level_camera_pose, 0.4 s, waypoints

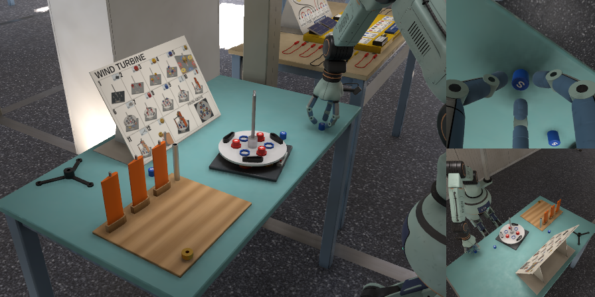R 327 679 1351, -7 100 5, -51 1 -86, 33, tips 0 -25 147, 21 12 147, -21 12 147. Base. Camera 713, 0 50 86, 100 0 0
R582670588493600505449501414033t500500500i500500500m500500500 B500500500

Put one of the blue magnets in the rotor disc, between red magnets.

R582673588493600505449501414034
